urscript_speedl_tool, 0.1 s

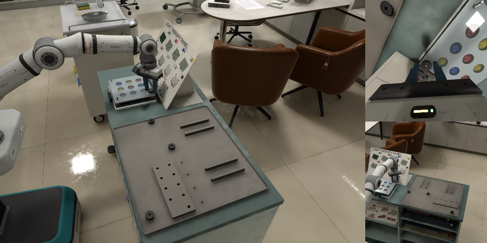R -140 710 1025, 0 100 0, -89 1 45, 36. Base. Camera 781, 1 66 75, 100 -1 0

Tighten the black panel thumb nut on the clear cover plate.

speedl(in_tool([0.000, 0.009, -0.005, 0.01, -0.01, -2.03]), a=5)
rq_move(171)
set_base([0.000, 0.000, 0.00])
